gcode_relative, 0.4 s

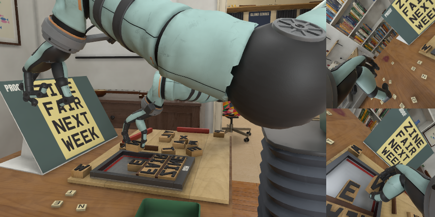R 548 52 81, 0 -1 -100, 97 -24 0, 39, tips 13 13 105, 18 65 105, 4 66 105. L 571 373 241, 0 0 -100, -100 0 0, 27, tips 13 -12 90, 13 -67 92, 5 -37 62. Base. Camera 261 720 313, 28 -94 -17, -96 -29 0

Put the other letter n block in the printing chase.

T1 G91 G1 X-5.0 Y70.3 Z-5.0 A0.0 B0.0 C11.1 S24.8
T2 G91 G1 X0.0 Y0.0 Z0.0 A0.0 B0.0 C0.0 S27.9
